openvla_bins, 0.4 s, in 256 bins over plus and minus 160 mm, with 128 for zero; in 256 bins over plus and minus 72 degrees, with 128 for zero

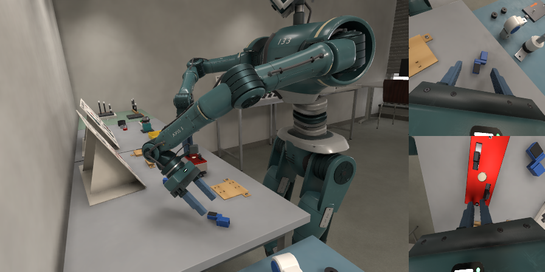R -68 59 1016, 8 95 31, -66 28 -70, 14. L 7 187 672, 70 71 -6, -37 29 -88, 66. Base. Camera 421, -7 -96 -28

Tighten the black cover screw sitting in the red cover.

128 128 128 120 44 101 33 128 128 128 128 128 128 153 128 128 128
